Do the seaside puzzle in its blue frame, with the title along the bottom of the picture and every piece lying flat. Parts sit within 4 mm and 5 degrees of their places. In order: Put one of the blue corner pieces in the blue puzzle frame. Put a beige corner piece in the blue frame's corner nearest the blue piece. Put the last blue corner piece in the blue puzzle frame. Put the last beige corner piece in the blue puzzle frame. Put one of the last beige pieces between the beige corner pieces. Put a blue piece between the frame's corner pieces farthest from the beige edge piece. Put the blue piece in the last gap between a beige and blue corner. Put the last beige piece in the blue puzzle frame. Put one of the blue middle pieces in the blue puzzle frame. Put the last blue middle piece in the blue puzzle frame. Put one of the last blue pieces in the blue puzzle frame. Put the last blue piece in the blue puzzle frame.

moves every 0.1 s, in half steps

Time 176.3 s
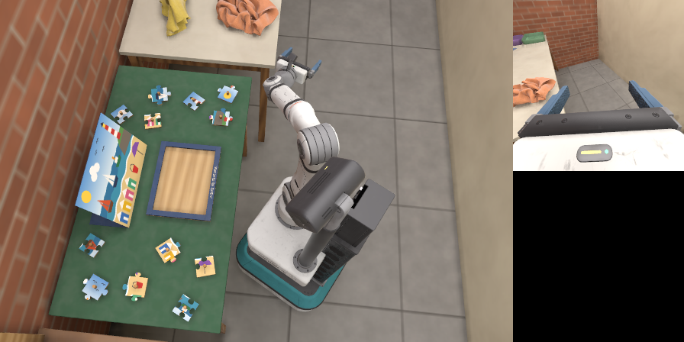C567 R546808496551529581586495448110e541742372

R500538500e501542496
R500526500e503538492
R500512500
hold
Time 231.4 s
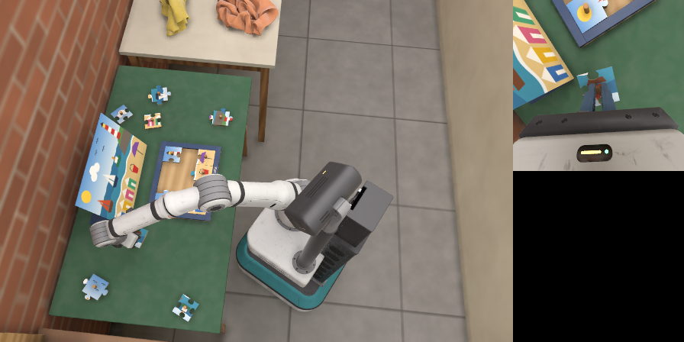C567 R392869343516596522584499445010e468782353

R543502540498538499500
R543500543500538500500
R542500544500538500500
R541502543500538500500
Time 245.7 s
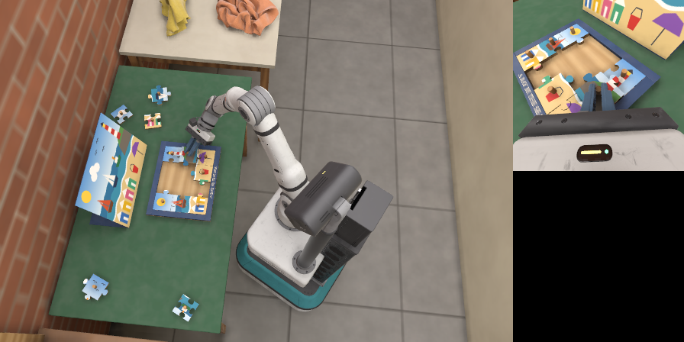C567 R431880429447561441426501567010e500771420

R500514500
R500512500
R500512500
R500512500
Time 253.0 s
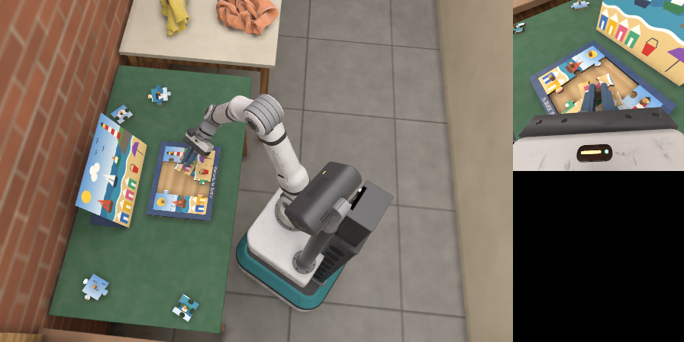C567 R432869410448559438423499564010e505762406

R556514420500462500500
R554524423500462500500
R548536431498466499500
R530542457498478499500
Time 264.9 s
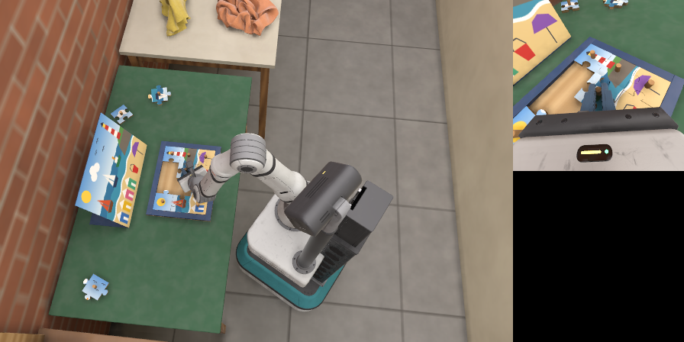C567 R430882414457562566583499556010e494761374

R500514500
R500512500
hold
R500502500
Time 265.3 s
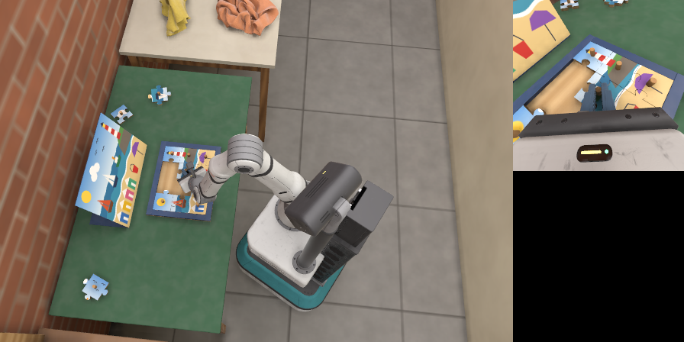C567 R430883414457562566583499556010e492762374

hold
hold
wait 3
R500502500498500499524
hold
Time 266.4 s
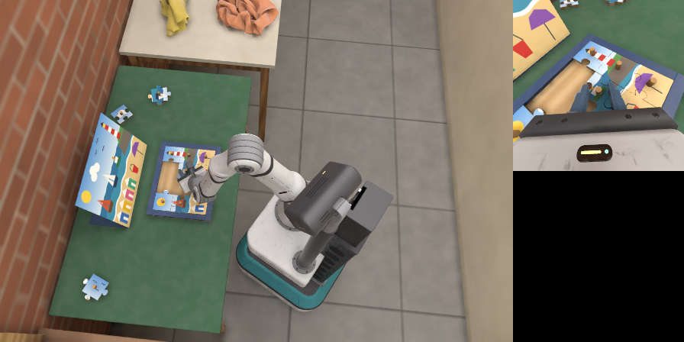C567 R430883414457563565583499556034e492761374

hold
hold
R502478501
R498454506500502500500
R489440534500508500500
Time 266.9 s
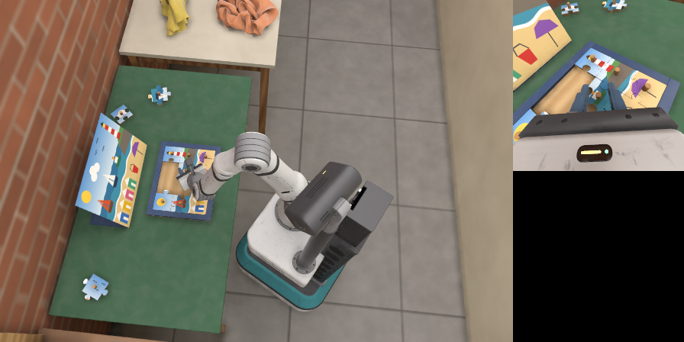C567 R430877415458563566584499555034e497759374

R473442567500516500500
R463458591502522501500
R461476602502526501500
R458490605503526500500
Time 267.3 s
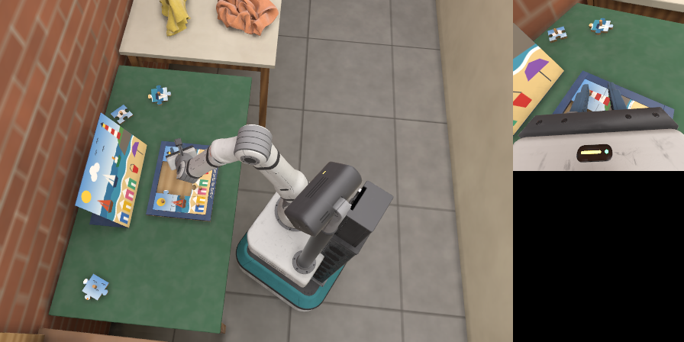C567 R421869434469562572592499540034e498759380

R457496607503526500500
R458500605502526501500
R460500606502526501500
R460500606503526502500
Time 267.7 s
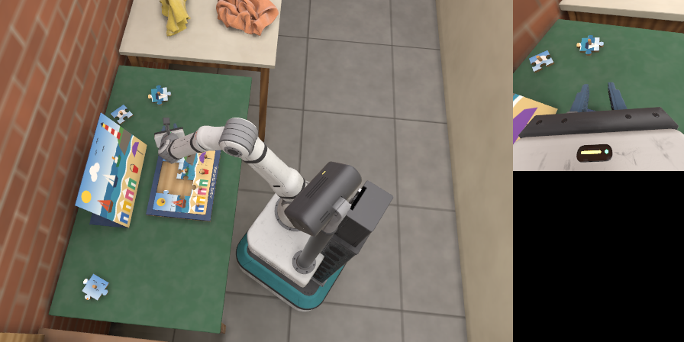C567 R412868457483561577598499522034e487766389

R458502605504526501500
R455504606503526500500
R458506605502526501500
R458508605502526501500
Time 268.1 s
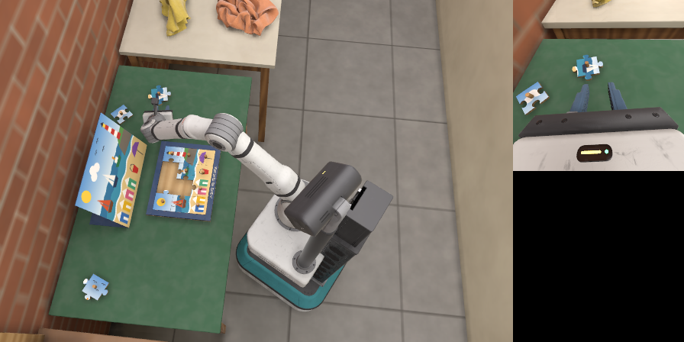C567 R403868479499561580600499503034e476778400

R458512602503524500500
R459522601503524500500
R463532594504522501500
R474540565504516501500
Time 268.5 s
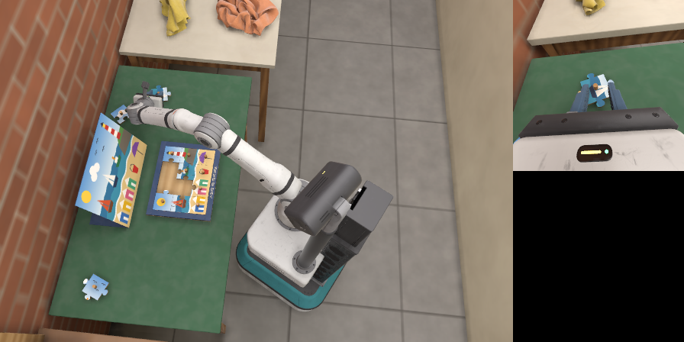C567 R395873500512559579599499486034e464798412

R487540530502508501500
R494526508502502501500
hold
hold
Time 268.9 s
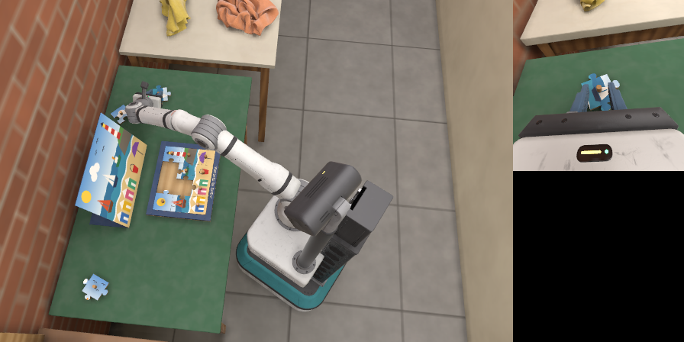C567 R394878502514559580599499484034e461806415

hold
R503516510
R505530521
R506534523
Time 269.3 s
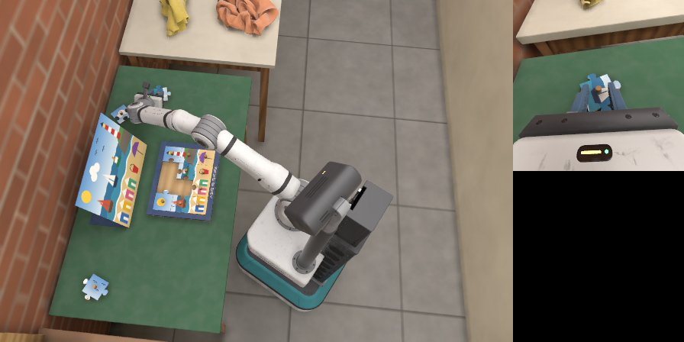C567 R394882505514559580599499484034e461808416

R503528517500500500466
R500520510
R499512504
R500506500
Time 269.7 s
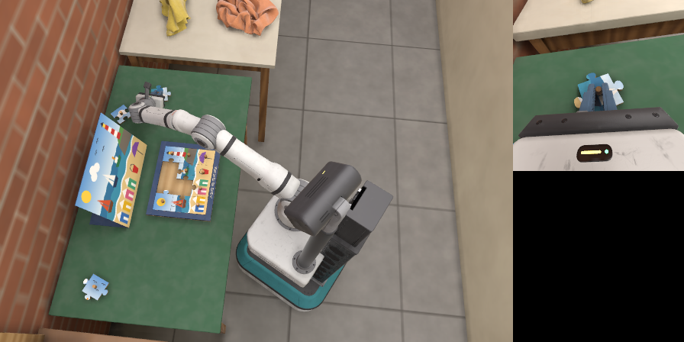C567 R394885507514559580599499484011e460812418

hold
hold
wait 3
R500480500
R501456498500496500500
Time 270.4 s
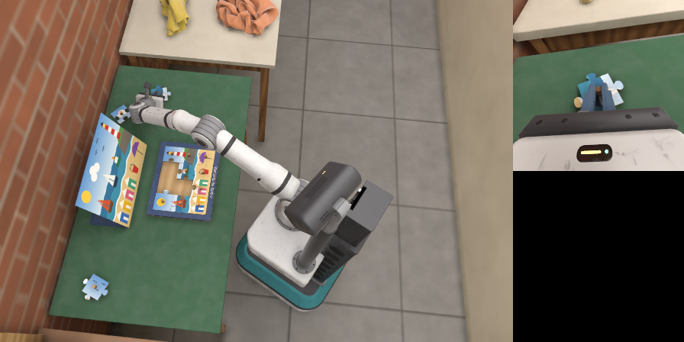C567 R394884507514559580599499484010e460811418

R504446488500484500500
R508454479500470500500
R508466471497464500500
R509478470496462499500
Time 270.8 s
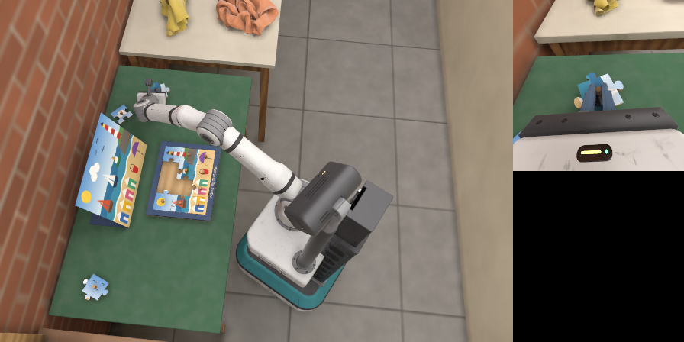C567 R395874503499559581600499502010e467795414

R507488469494462498500
R507490469493462500500
R509492470493464500500
R510494468492464497500
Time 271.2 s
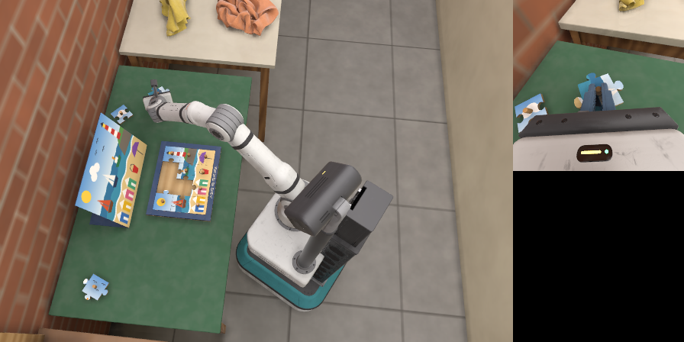C567 R397871496477563575596499530010e477783411

R509496467492462497500
R509494467492462497500
R510496465493462495500
R509498462493462495500
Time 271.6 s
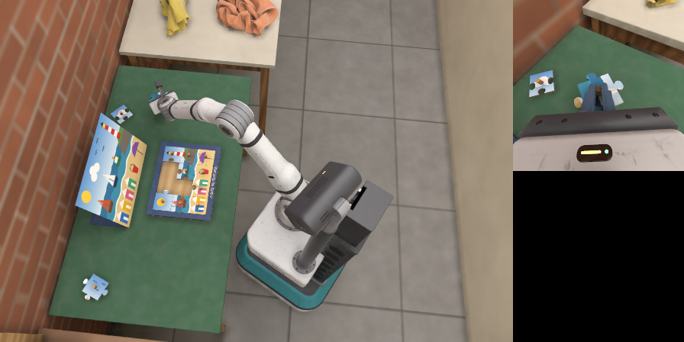C567 R399870489460567562584499555010e485775410

R509498462493462495500
R512498462495464497500
R511500459497462498500
R511500459498462499500
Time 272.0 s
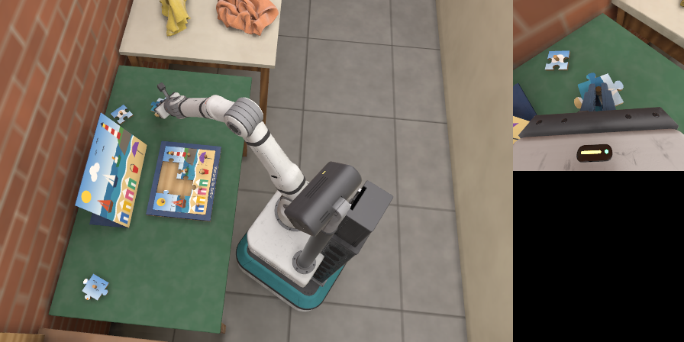C567 R401869480446570547565499576010e491770409

R513502458498462499500
R512502455498460499500
R515502454500460500500
R514504452500460500500
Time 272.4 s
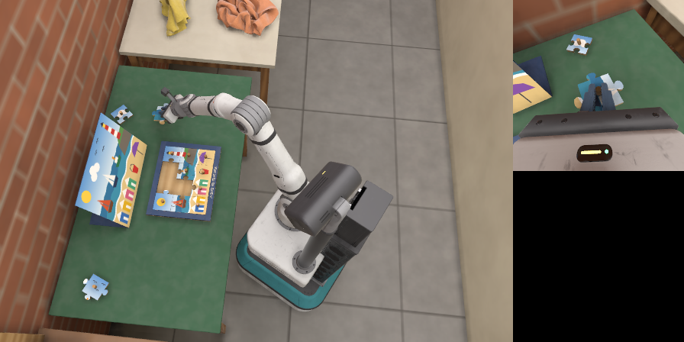C567 R404868471435570530541499591010e497767408

R513502450500460503500
R516502450500460503500
R517502448499460502500
R515502447499460502500
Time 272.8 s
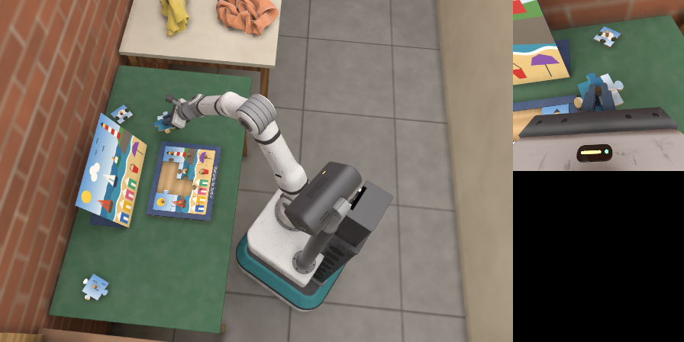C567 R407868460428569510512499599010e500765408

R516502445500460503500
R516502443499460504500
R517502441498462503500
R517502441498462503500
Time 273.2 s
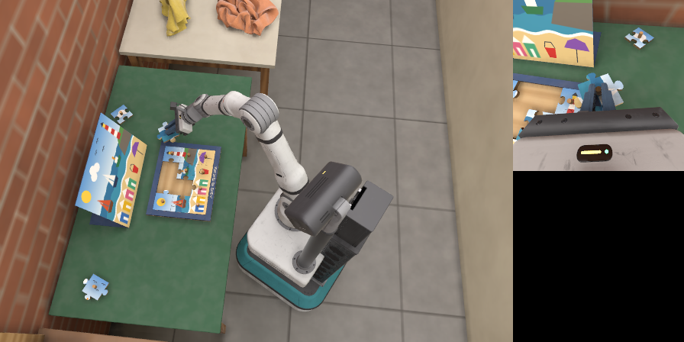C567 R411868448427567488484499599010e502764409

R519502438499460504500
R520502436499460504500
R520502433498460503500
R519502431497460505500
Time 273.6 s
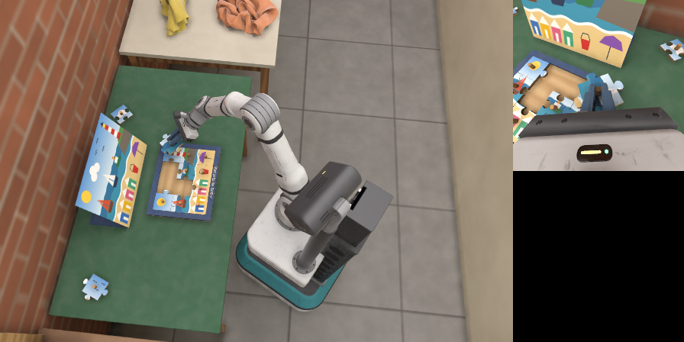C567 R415868434431565467456499590010e503764408

R520504429497460505500
R522504427495460504500
R524506424496460502500
R525506420496460502500
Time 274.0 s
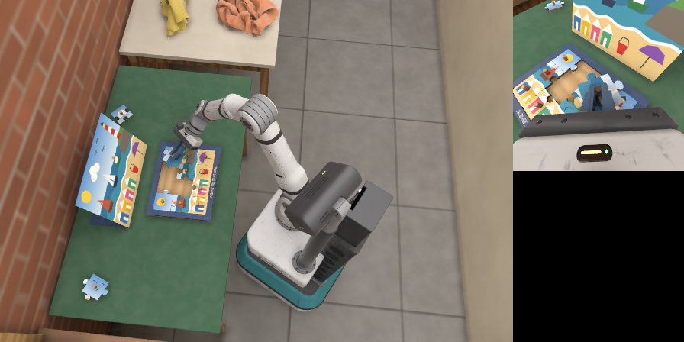C567 R420869419442562447432499573010e501764408

R527506416495460504500
R527510416496460502500
R526522413497460500500
R525532415497464500500
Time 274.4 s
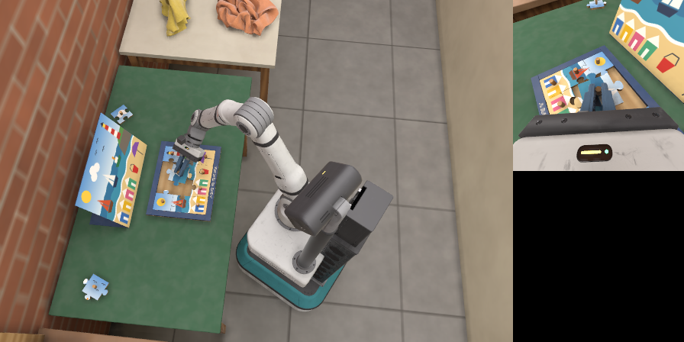C567 R426871401459559431413500550010e497765405

R516540445497478500500
R507542480500492500500
R501528498500498500500
hold
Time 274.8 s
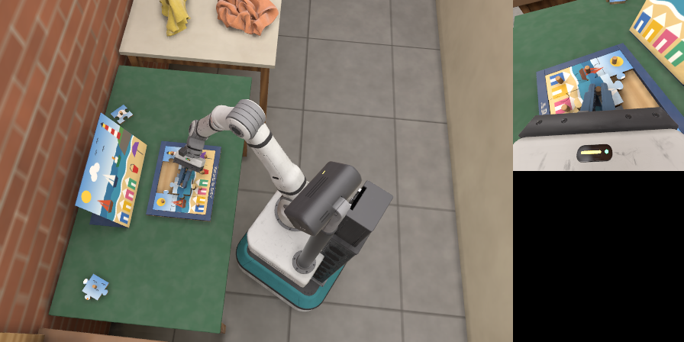C567 R428879394467559426409500541010e492768406

hold
hold
R502502501
R502506501
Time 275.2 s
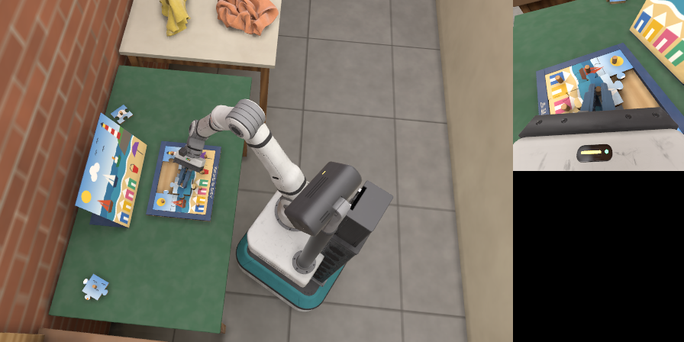C567 R428879394467559426409500541010e492768406

R503510500
R503514500500502500500
R500514500
R500512500
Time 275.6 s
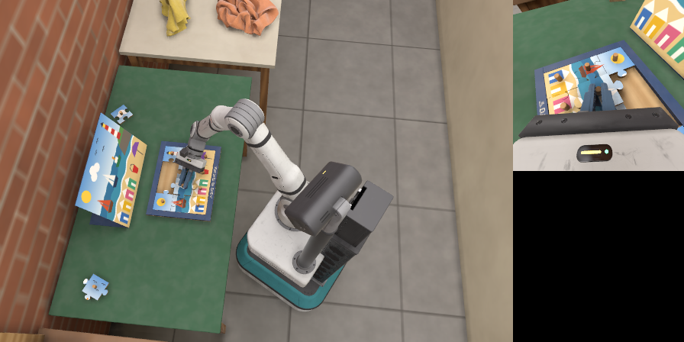C567 R428880394466558426409500542010e491769407

R500502500
hold
hold
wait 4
R499500502
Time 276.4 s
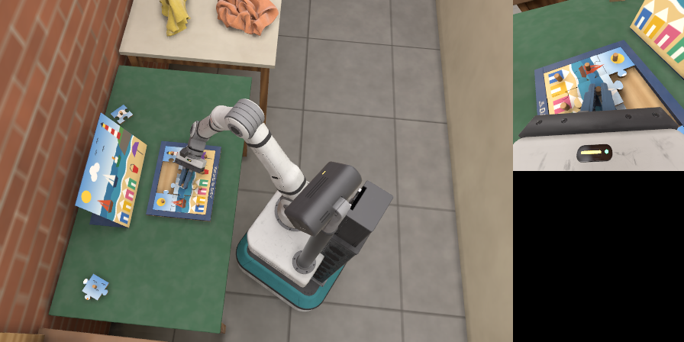C567 R429880394466559426409500542010e491769407

R499498502
R498498499
R498498499499498502500
R498504499
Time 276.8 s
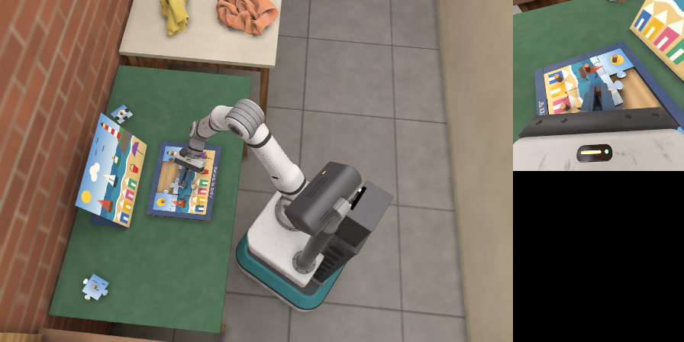C567 R428880394466558426409499541010e492769407

R500510500500500500500
R500512500
R500512500
R500514500
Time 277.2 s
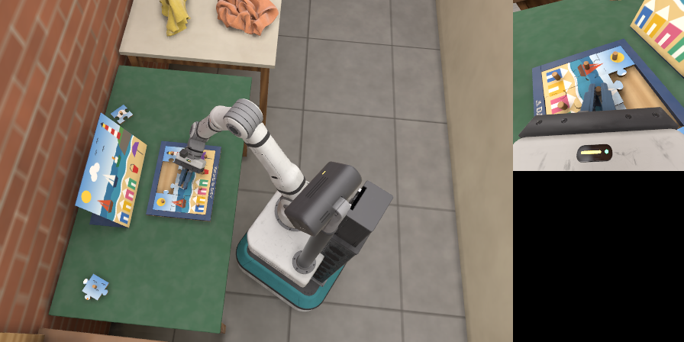C567 R428882394466558426409499541010e490770407

R500512500
R500508500
R500502500
hold
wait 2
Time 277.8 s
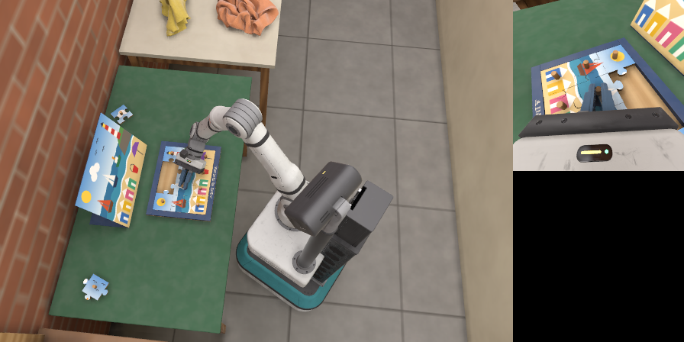C567 R428883394466558426409500541010e490771408

hold
hold
R500502500500500500524
hold
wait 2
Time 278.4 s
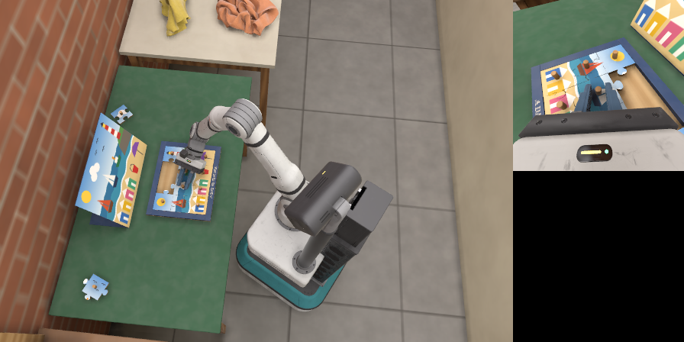C567 R428883394466558426409500541028e490771408

hold
hold
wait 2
R500478500
R499454504500502500500
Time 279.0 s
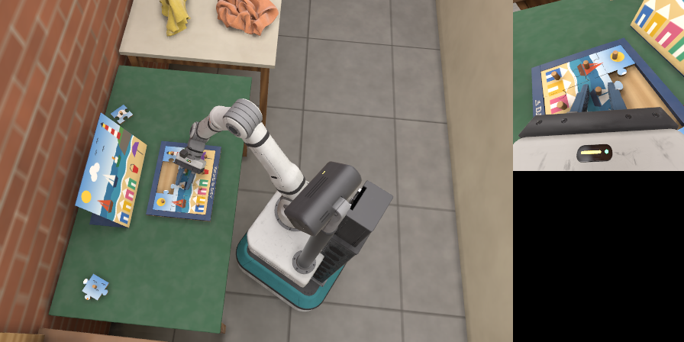C567 R428881394466558426409500541034e491770407

R487440530502514501500
R471444555500526500500
R459460576500534500500
R453478584500538500500
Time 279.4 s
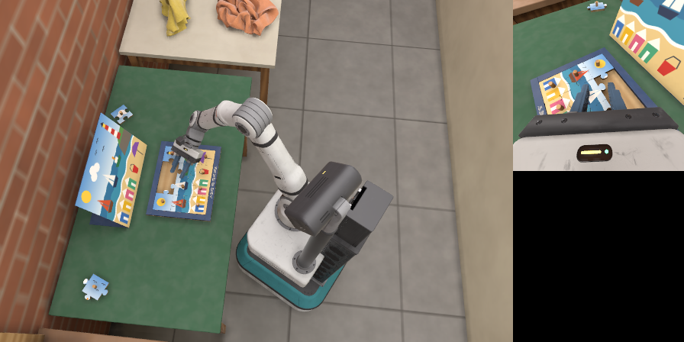C567 R422870404455559433417499556034e498765406

R448492588500540500500
R442498589499540502500
R439500591499540502500
R435500593500540500500
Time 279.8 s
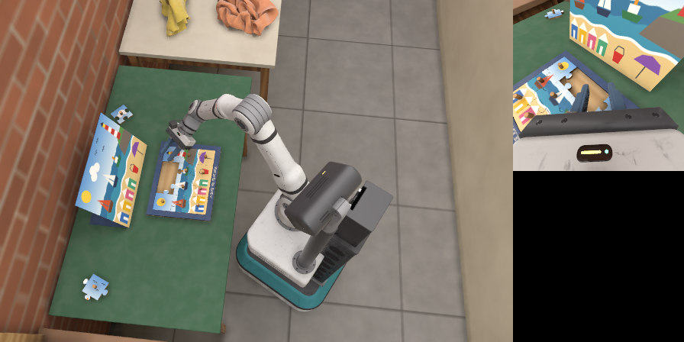C567 R410868423437558448436500577034e497768410

R431502596502540501500
R428502596502540501500
R427502598500538500500
R425502596500536500500
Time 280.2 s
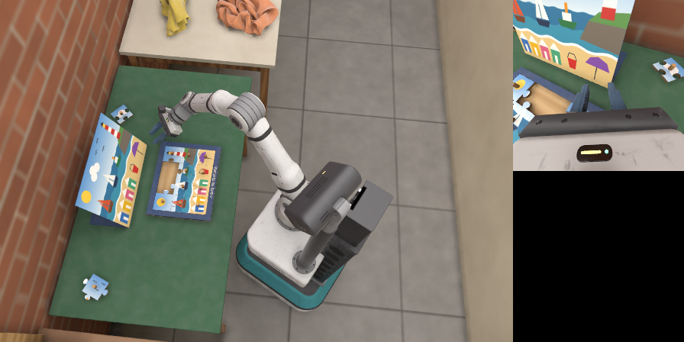C567 R395868443426558467460500592034e492773415

R422504594502536501500
R421506591502536501500
R422508590502536501500
R421514589502534501500
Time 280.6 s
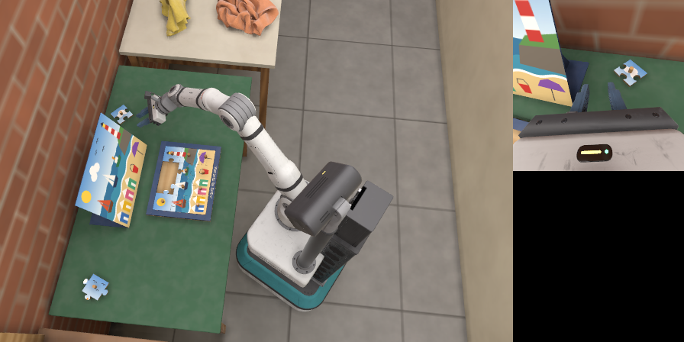C567 R379869463420559487485500599034e484782420

R420522586502532501500
R427530580502528501500
R449534555500520500500
R474536526500512500500
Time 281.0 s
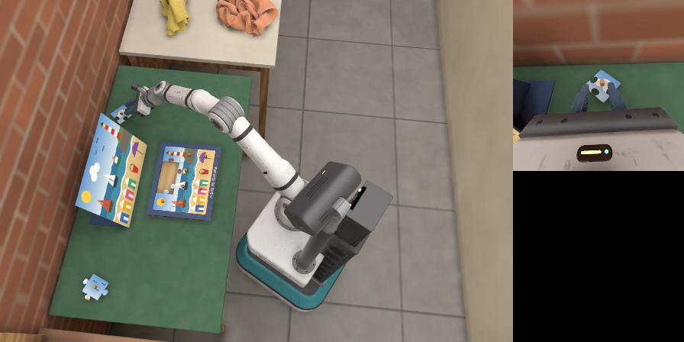C567 R364875479419559503504500600034e475795425

R490524508
hold
hold
hold
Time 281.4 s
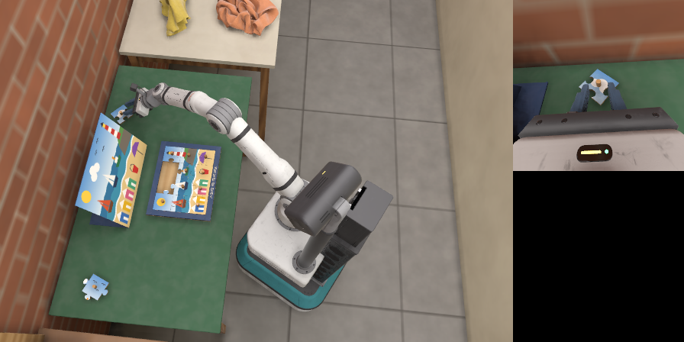C567 R363877480419559505506500600034e474798426

R480516501
R460532501
R458538500
R472528502502500501466
